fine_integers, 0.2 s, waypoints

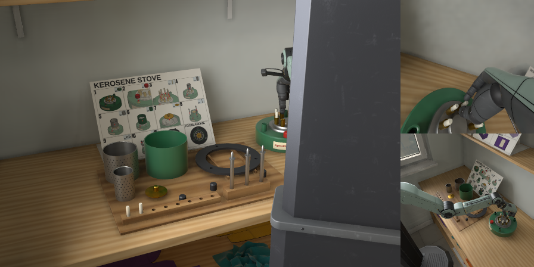R 815 175 123, 3 0 -100, 99 12 3, 7, tips 20 38 149, 21 74 151, 8 53 81, -13 48 74. Base. Camera -787 89 721, 88 23 -41, 24 -97 -2
81545,17538,12300,20757,23364,314,683,1993,3769,14897,2079,7430,15067,822,5294,8108,-1349,4848,7404,0,0,0

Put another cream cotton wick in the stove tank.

81545,17538,12299,20758,23364,313,587,2001,3849,14898,2038,7421,15062,819,5243,8359,-1349,4848,7904,3,-4,-2
